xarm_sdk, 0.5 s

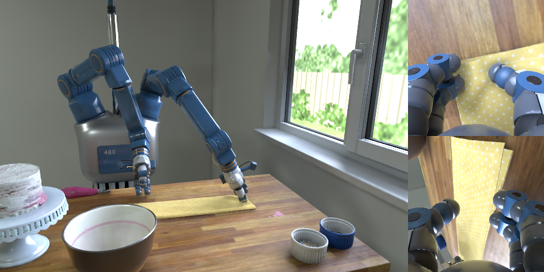R 484 80 60, 76 -1 -65, -65 1 -76, 35, tips 0 -30 115, 15 28 117, -15 28 117. L 561 422 28, -5 44 -90, 97 -21 -16, 28, tips 0 26 115, 15 -25 117, -15 -25 118. Camera 1453 34 469, -94 26 -23, 26 96 1
right.set_servo_cartesian([484.1, 79.9, 59.6, -130.3, 0.0, -91.1])
right.set_gripper_position(263)
right.move_thumb(0.0, -30.0, 115.5)
right.move_index(14.7, 28.1, 116.9)
right.move_middle(-15.1, 28.0, 117.0)
left.set_servo_cartesian([560.5, 422.4, 27.7, -169.9, -24.6, 73.6])
left.set_gripper_position(210)
left.move_thumb(0.0, 25.6, 115.3)
left.move_index(15.1, -25.4, 117.2)
left.move_middle(-15.0, -25.2, 117.6)

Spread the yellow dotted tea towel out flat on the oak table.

right.set_servo_cartesian([484.4, 80.2, 59.6, -130.3, 0.0, -91.1])
right.move_index(14.7, 28.1, 116.8)
right.move_middle(-15.1, 28.1, 116.9)
left.set_servo_cartesian([566.0, 421.2, 25.3, -164.7, -24.2, 71.3])
left.set_gripper_position(93)
left.move_thumb(0.0, 17.7, 115.5)
left.move_index(15.2, -17.1, 117.3)
left.move_middle(-15.0, -15.6, 116.8)
